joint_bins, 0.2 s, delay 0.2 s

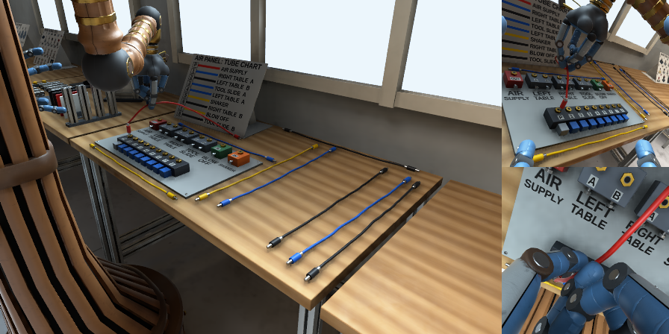R joints -60 3 14 103 6 -103 155, 390 142 152, -5 12 -99, -29 -95 -10, 2, tips 0 -10 178, -26 0 114, 0 12 180, 12 0 157. L joints 13 -56 33 98 126 -90 34, 122 298 244, 84 -55 2, -19 -26 95, 195, tips 0 110 179, 110 0 179, 0 -110 179, -110 0 179. Torso joints 622. Camera -220 -1006 505, 63 64 -44, 72 -70 0

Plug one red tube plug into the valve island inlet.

128 129 128 128 128 127 128 0 128 128 128 128 128 128 128 128 128 128 128 128 128 128 128 128 128 128 128 255 128 128 128 128 128 128 128 128 128 128 128 128 128
